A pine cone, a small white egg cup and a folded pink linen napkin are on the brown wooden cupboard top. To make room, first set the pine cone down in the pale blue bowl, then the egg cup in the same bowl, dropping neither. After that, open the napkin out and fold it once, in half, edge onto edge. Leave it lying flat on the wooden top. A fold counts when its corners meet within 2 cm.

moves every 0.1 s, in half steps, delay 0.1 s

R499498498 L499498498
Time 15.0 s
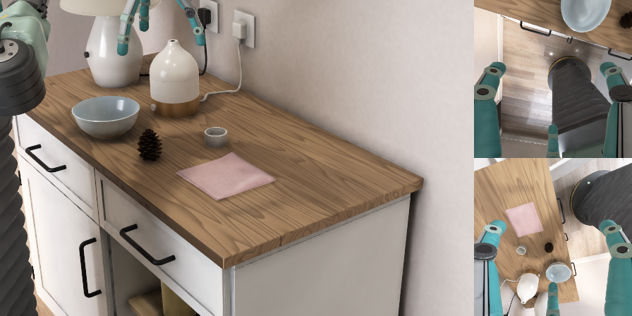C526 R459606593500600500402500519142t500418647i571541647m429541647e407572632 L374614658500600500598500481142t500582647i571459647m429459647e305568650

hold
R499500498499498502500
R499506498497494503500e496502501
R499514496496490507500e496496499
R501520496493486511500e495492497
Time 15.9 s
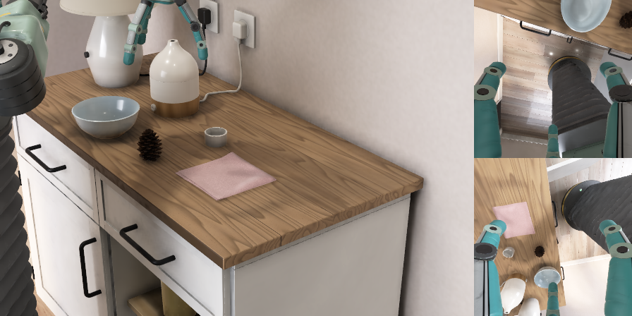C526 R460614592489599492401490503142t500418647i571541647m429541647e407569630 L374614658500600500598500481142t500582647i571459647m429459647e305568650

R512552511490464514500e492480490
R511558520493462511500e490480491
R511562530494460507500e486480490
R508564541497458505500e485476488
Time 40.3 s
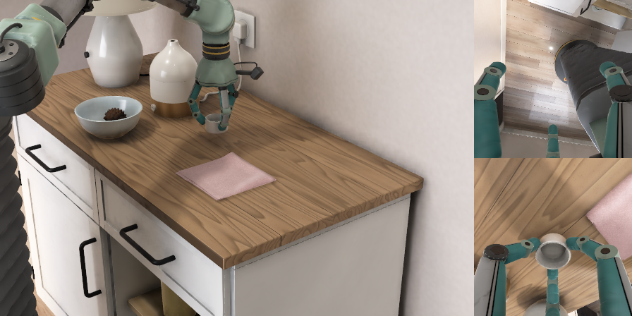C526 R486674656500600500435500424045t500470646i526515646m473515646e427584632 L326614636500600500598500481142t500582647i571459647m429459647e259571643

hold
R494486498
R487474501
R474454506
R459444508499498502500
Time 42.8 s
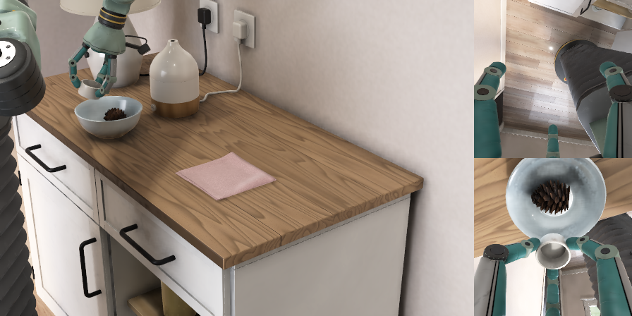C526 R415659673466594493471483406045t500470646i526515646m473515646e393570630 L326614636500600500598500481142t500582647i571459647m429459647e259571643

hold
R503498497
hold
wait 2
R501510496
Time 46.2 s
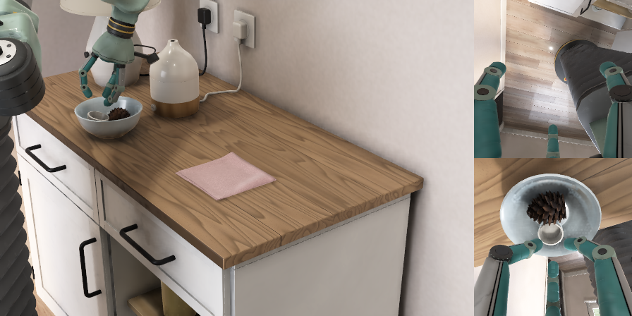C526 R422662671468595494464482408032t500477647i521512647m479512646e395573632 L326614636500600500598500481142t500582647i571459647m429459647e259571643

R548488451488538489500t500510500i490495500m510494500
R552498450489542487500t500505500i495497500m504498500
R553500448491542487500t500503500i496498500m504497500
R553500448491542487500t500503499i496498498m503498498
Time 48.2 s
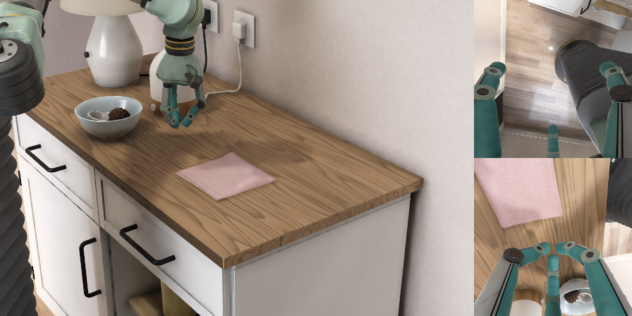C526 R468663627498600500402498519010t500487647i511506647m488507647e405580634 L326614636500600500598500482142t500582647i571459647m429459647e259571643

R542516451499544496500
R537522454501546498500
R534526455501546498500e542532505
R532526457501546498500
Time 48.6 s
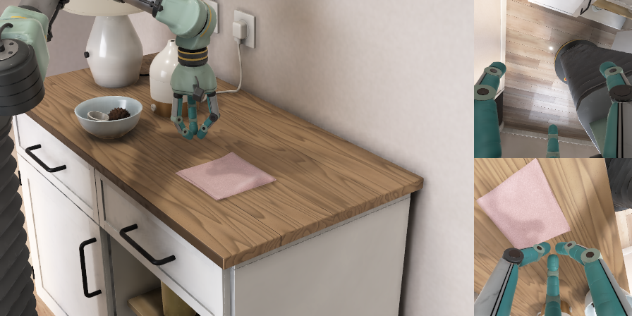C526 R475667619500600500411500546010t500487647i511506647m488507647e412585635 L326614636500600500598500481142t500582647i571459647m429459647e259571643

R530528456500544500500
R530528456500544500500
R532530457500544500500
R532528457500546500500
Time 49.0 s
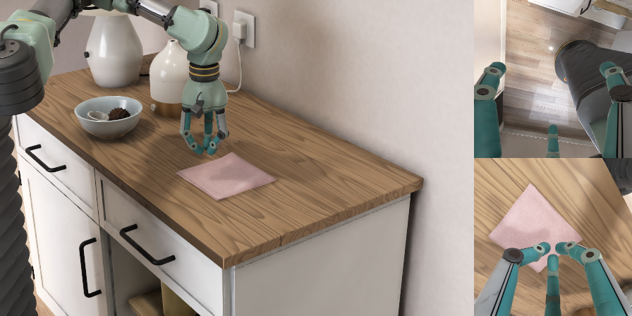C526 R481672612500600500427500568010t500487647i511506647m488507647e420591635 L326614636500600500598500481142t500582647i571459647m429459647e259571643

R532528457500544500500
R529524460500540500500
R523518469500532500500
R514512477500522500500
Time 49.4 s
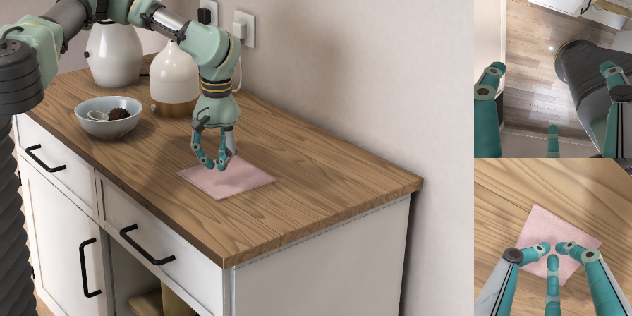C526 R486677605499600500446500584010t500487647i511506647m488507647e427597635 L326614636500600500598500481142t500582647i571459647m429459647e259571643

R505506487501512498500
hold
hold
R500496500500500500500
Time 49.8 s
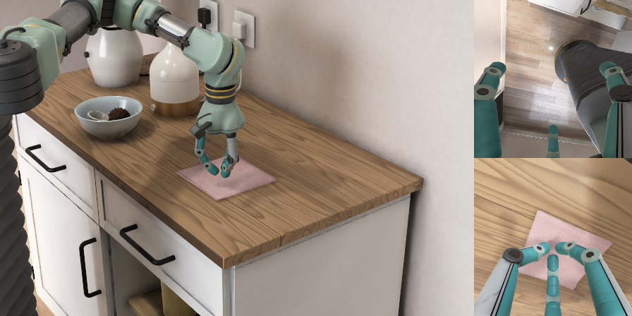C526 R487678603500600500451500587010t500487647i511506647m488507647e428599635 L326614636500600500598500482142t500582647i571459647m429459647e259571643

hold
R501498498
R499498498
R495498497498504499500
R493500494497508497500
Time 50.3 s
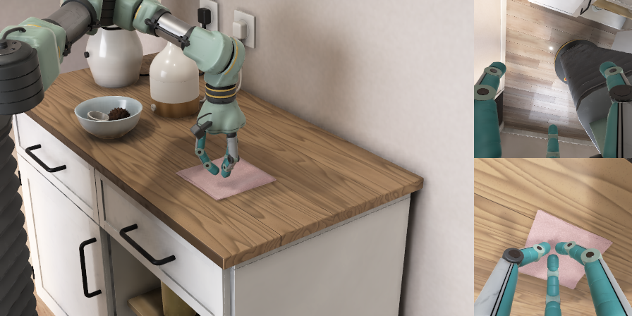C526 R488678603500600500451500587010t500487647i511506647m488507647e428599635 L326614636500600500598500482142t500582647i571459647m429459647e259571643

R488500491491516496500
R485502488487524493500
R481502487482530489500e446540515
R479504486483534487500
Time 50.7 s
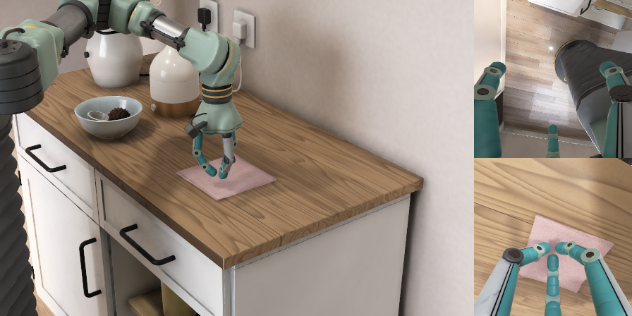C526 R486678602502600495459505591010t500487647i511506647m488507647e425602636 L326614636500600500598500481142t500582647i571459647m429459647e259571643

R477506486481534487500
R479506484483532487500
R481512485487526488500
R487518488490520489500
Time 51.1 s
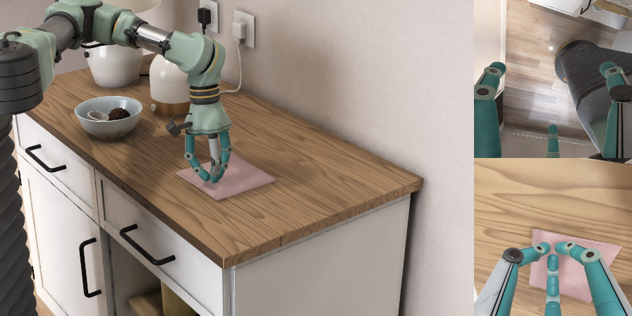C526 R482680599509598481482520596010t500487647i511506647m488507647e413612638 L326614636500600500598500482142t500582647i571459647m429459647e259571643

R492524492493514494500
R495524497
R499518498
R499510498
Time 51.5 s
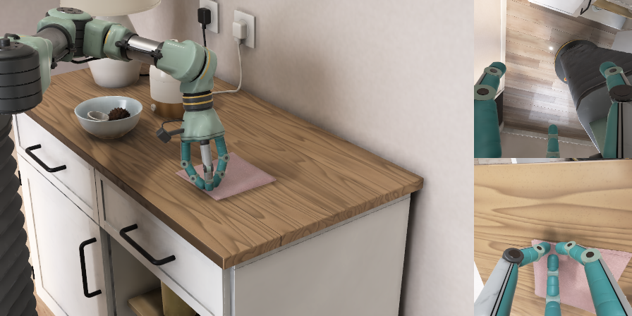C526 R481684598510597477490524597010t500487647i511506647m488507647e411618638 L326614636500600500598500481142t500582647i571459647m429459647e259571643

R501504498
R501504498
Ri503502502
Ri503503502
Rm501501500
Rt500498499i506505502m499502500
R503502497500498500500i507506502
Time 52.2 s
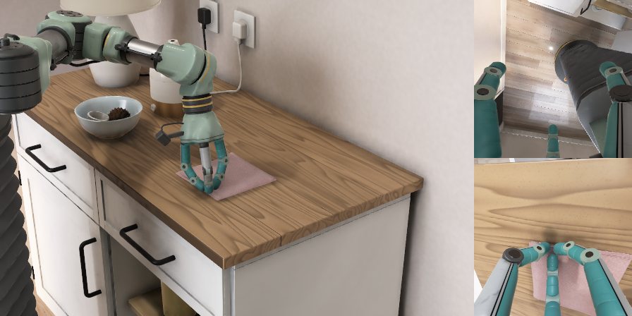C526 R480685598510597477490524597009t500486647i510505645m488506646e411619638 L326614636500600500598500482142t500582647i571459647m429459647e259571643

R505502495499496502500t500497500i509507503m497504501
R507502496t500497500i510508503m495504500
R509502496499496504500t500495501i511509504m493505501
R509502496t500496500i512509504m492505501
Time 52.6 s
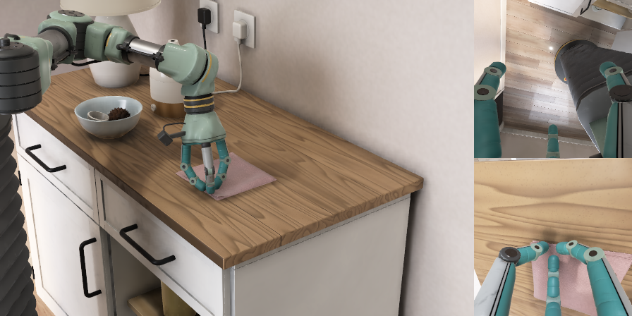C526 R481684598510597477488524596018t500483647i514507645m486509646e412618638 L326614636500600500598500482142t500582647i571459647m429459647e259571643

R507502496t500496500i513510504m492504501
R507502496501498502500t500497500i513510504m492504501
R507504496t500496500i514511503m492504500
R507504496501498502500t500496500i514511503m493503500
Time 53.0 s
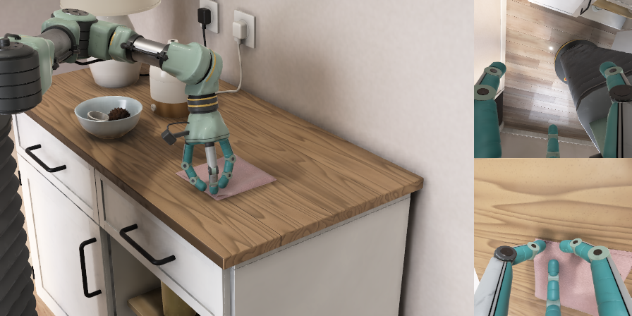C526 R483684597509597477487524596031t500478647i519510646m478514647e414617638 L326614636500600500598500481142t500582647i571459647m429459647e259571643

R507504498499498502500t500495500i515512503m497501500
R507504498499498502500t500496500i515512503m498500500
R507504498t500495500i516513503m499500500
R505504495
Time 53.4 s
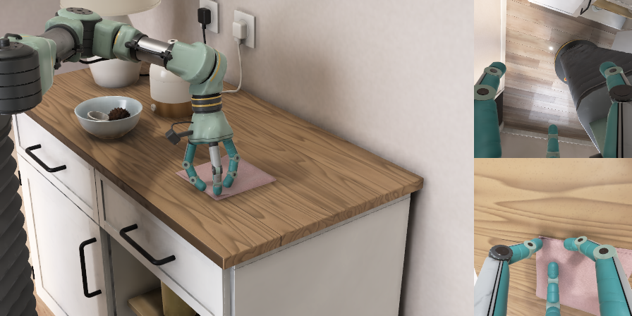C526 R484684597508597477486524596041t500473647i526514645m474515646e416617637 L326614636500600500598500481142t500582647i571459647m429459647e259571643

R505504497500498500500t500495500i516513502m498501500
R505506497
R507506498t500495500i516513502m496502500
R507506496
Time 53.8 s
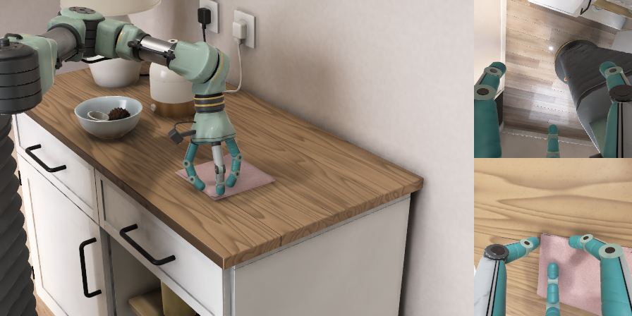C526 R486684597508597477485524596051t500467647i532518645m472516646e418617637 L326614636500600500598500482142t500582647i571459647m429459647e259571643

R507506496499498502500t500495500i515513502m495503500
R505506497m497502500
R505506497i512511502
Ri510510503
